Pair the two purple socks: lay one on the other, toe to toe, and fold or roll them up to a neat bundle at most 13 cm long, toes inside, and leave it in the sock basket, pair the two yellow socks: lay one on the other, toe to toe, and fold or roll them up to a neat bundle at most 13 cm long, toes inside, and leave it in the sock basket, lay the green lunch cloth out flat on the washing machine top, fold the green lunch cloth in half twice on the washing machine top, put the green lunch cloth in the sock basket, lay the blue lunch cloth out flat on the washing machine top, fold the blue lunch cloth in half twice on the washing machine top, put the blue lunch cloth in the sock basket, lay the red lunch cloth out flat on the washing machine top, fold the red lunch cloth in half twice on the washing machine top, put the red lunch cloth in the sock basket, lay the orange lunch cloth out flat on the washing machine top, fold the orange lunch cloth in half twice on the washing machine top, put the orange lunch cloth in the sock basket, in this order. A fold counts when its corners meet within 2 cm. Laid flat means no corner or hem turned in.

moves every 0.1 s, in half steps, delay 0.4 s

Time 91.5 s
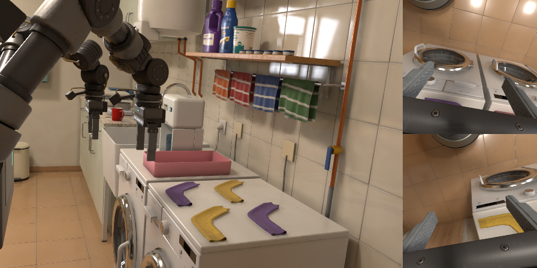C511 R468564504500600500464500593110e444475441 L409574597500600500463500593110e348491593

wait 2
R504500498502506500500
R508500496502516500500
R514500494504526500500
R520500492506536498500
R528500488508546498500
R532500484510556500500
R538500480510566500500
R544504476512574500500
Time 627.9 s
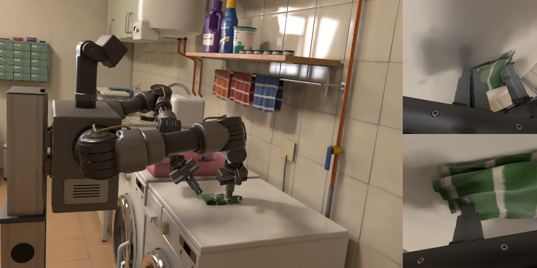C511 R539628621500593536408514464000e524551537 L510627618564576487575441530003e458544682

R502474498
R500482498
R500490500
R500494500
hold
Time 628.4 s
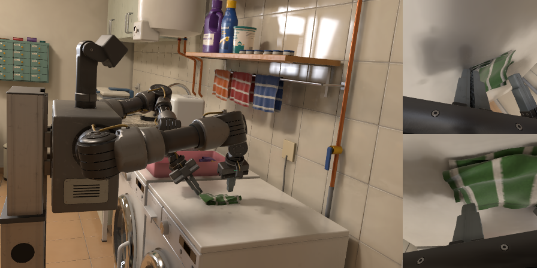C511 R539622621500593537408514464000e524547536 L510627618564576487575441530003e458544682

hold
hold
R500502500498500500512
R502502500494500502523
R504504502490500502500
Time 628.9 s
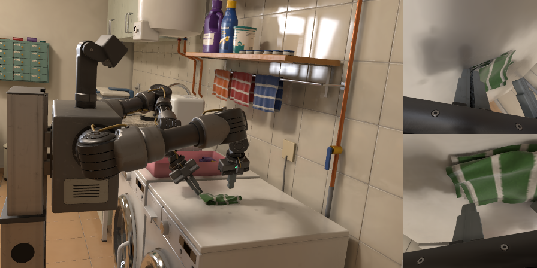C511 R539619621500593536408514464000e524545536 L510627618564576487575441530003e458544682

R506504504486502504531
R508508504484502504500
R508508504482502506514
R508510502482500506500
R506504504486500504512
R506504504490500502500e458510546
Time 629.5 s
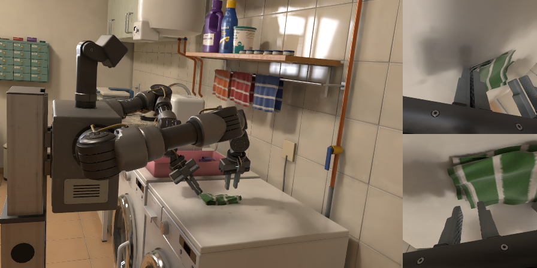C511 R540620621498596529407509464034e518545545 L510627618564576487575441530003e458544682

R504506502492502500500e474502526
R504510500e488502512
R502512500498500500500
R500514500
R498518500
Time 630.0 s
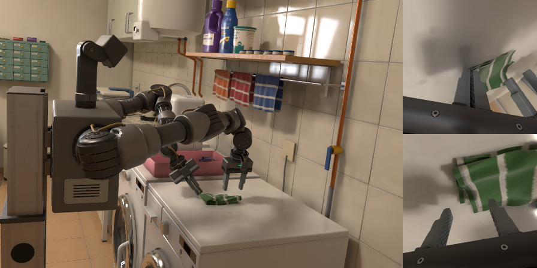C511 R542622622494598517407501463058e506548559 L510627618564575487575441530003e458544682

R500520500
R500520498
R500518500
R500516500
R500512500
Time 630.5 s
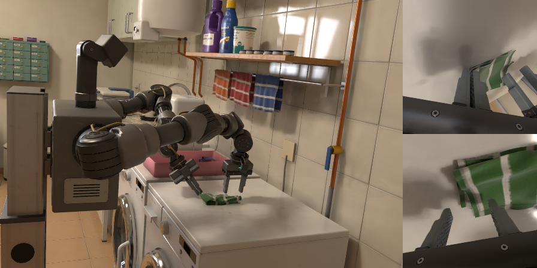C511 R542625622494599516407500464058e506549560 L510627618564576487575441530003e458544682

R500508500500500500494
R498504498
R494500498500500500487
R494498496
R492500496500500500494
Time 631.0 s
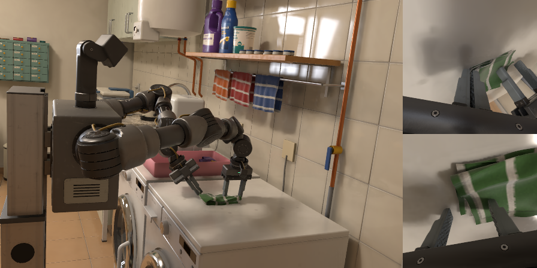C511 R542629622494599516407500464058e506552560 L510627618564576487575441530003e458544682

R492500496
R492500496500500500490
R492500498500500500490
R492500498500500500495
R494500496
